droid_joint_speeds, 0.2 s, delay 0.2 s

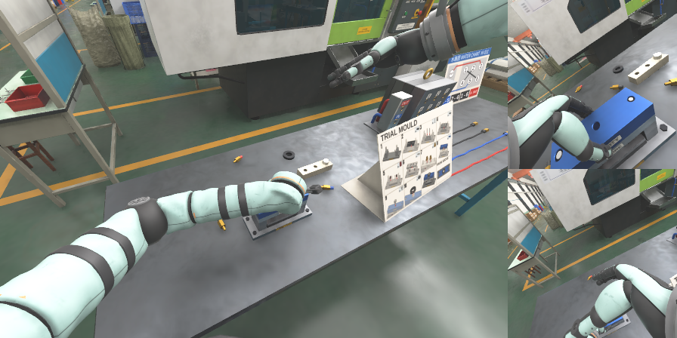R joints 82 65 -38 99 -100 81 -114, 507 -102 478, -18 86 -48, 92 -3 -40, 81, tips 13 -10 103, 18 89 104, 3 89 105. L joints 64 17 -63 91 59 -117 148, 519 -25 109, 13 -21 -97, -87 -50 -1, 54, tips 12 -9 105, 18 -76 107, 4 -75 106. Torso joints 279. Base. Camera 127 8 611, 72 8 -69, 10 -99 -1

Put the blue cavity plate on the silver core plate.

[0.00, 0.00, 0.00, 0.00, 0.00, 0.00, 0.00, 0.00, 0.000, 0.000, 0.000, 0.000, 0.000, 0.000, 0.000, 0.000, 0.000, 0.08, 0.02, 0.10, 0.09, 0.20, -0.21, 0.07, 0.13, 0.000, 0.050, -0.005, 0.000, -0.043, -0.014, 0.000, -0.043, -0.005, 0.001, 0.000, 0.000, 0.00]
